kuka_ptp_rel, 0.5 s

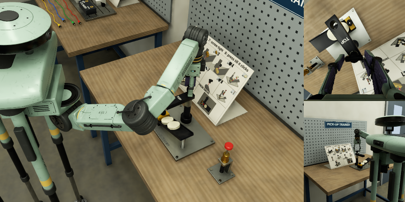R joints 39 111 -68 83 -71 113 -117, 732 56 208, 0 0 -100, 18 98 0, 55. Torso joints 603. Base. Camera 469 -876 1037, 8 72 -69, 99 -10 1

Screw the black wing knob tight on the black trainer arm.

PTP_REL {A1 0.11, A2 -0.16, A3 0.12, A4 0.12, A5 0.08, A6 -0.11, A7 -0.01}
GRIP(37.0)
